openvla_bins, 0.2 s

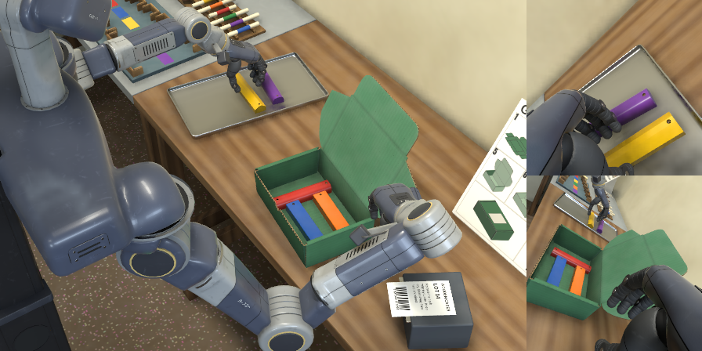R 212 91 1424, -2 51 86, -20 -85 50, 39, tips 15 20 124, 21 74 125, 4 74 126, -13 75 122, -27 77 110. L -39 -225 1960, 6 70 72, -89 36 -27, 38, tips 15 -20 124, 21 -73 125, 4 -74 125, -13 -74 121, -27 -75 109. Base. Camera 1259, -3 -71 -70

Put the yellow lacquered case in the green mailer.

128 128 128 128 128 128 105 128 128 128 128 128 128 128 128 128 128 128 128 128 128 128 129 135 135 128 128 128 101 128 128 128 128 128 128 128 128 128 128 128 128 128 128 128 128 128 128
